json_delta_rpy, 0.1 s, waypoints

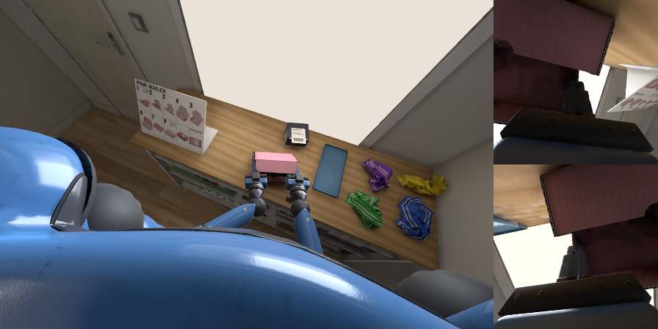R 528 -114 106, 96 15 -25, -15 99 5, 2. L 491 71 105, 94 22 -26, -25 97 -6, 2. Camera 92 15 874, 45 11 -88, 24 -97 0

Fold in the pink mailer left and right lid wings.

{"right": {"position": {"x": 0.2, "y": -0.1, "z": -1.4}, "rotation": {"roll": -0.2, "pitch": 0.7, "yaw": -0.4}, "grip": 0.00}, "left": {"position": {"x": 0.9, "y": 0.0, "z": 0.0}, "rotation": {"roll": -0.4, "pitch": 0.8, "yaw": 0.0}, "grip": 0.00}}
